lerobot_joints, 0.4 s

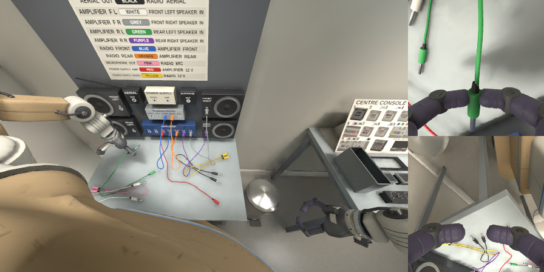R joints 73 59 -99 121 -47 -12 -22, 315 -217 171, 12 42 -90, -96 27 0, 20, tips 0 -19 130, 0 18 131. L joints 68 86 -104 98 -45 -4 0, 272 531 118, 15 -7 -99, 17 98 -5, 6, tips 0 10 128, 0 -13 129. Torso joints 590. Base. Head 26 50. Camera 85 35 714, 57 28 -77, 43 -90 0
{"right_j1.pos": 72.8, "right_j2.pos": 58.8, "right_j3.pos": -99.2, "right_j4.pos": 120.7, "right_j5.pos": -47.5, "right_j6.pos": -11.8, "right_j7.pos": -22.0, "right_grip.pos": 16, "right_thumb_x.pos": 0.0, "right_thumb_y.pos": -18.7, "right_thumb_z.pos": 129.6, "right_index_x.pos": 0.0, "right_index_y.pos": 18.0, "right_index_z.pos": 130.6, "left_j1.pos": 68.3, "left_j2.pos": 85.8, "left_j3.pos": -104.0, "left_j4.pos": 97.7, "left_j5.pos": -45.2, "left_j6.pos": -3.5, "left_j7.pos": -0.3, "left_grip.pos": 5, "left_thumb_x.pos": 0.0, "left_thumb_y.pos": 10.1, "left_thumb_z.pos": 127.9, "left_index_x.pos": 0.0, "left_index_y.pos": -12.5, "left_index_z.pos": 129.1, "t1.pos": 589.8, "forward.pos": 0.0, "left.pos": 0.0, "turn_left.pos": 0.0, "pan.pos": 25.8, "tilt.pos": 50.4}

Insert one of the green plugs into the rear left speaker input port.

{"right_j1.pos": 72.8, "right_j2.pos": 58.8, "right_j3.pos": -99.2, "right_j4.pos": 120.8, "right_j5.pos": -47.6, "right_j6.pos": -11.7, "right_j7.pos": -21.9, "right_grip.pos": 16, "right_thumb_x.pos": 0.0, "right_thumb_y.pos": -18.9, "right_thumb_z.pos": 129.7, "right_index_x.pos": 0.0, "right_index_y.pos": 18.2, "right_index_z.pos": 130.7, "left_j1.pos": 69.9, "left_j2.pos": 82.3, "left_j3.pos": -104.2, "left_j4.pos": 84.5, "left_j5.pos": -44.2, "left_j6.pos": 0.7, "left_j7.pos": 26.2, "left_grip.pos": 0, "left_thumb_x.pos": 0.0, "left_thumb_y.pos": -2.4, "left_thumb_z.pos": 120.1, "left_index_x.pos": 0.0, "left_index_y.pos": 8.6, "left_index_z.pos": 115.8, "t1.pos": 589.4, "forward.pos": 0.0, "left.pos": 0.0, "turn_left.pos": 0.0, "pan.pos": 25.7, "tilt.pos": 50.4}
